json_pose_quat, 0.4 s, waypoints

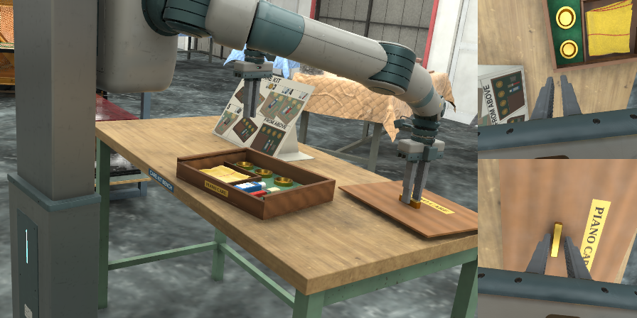R 723 -437 41, 0 0 -100, 96 -26 0, 28. L 573 86 181, 0 0 -100, -100 0 0, 14. Base. Camera -608 -1136 526, 66 70 -28, 74 -67 9
{"right": {"position": [0.723, -0.437, 0.041], "rotation": [0.002, -0.795, -0.606, 0.001], "gripper": 0.028}, "left": {"position": [0.573, 0.086, 0.181], "rotation": [0.002, 0.706, -0.708, 0.001], "gripper": 0.014}, "base": [0.000, 0.000, 0.000]}

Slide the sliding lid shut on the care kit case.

{"right": {"position": [0.723, -0.437, 0.027]}, "left": {"position": [0.573, 0.085, 0.181]}}
